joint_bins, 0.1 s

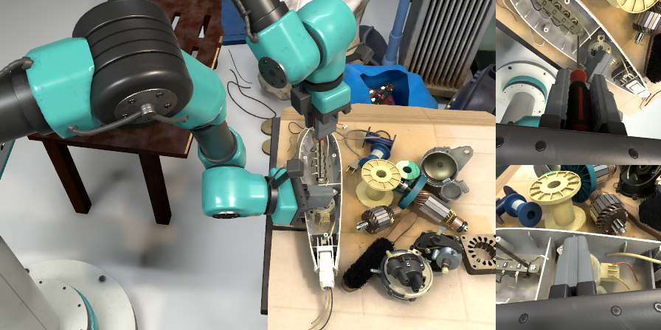R joints -19 81 92 18 -67 156, 730 32 59, 96 13 -24, 14 -99 2, 0. L joints -14 56 91 -35 37 -110, 715 94 192, 11 -1 -99, 46 -89 6, 21. Camera 579 -504 807, 1 64 -77, 100 -2 0

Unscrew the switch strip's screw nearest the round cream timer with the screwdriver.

128 128 128 128 128 128 0 128 128 128 127 127 129 1
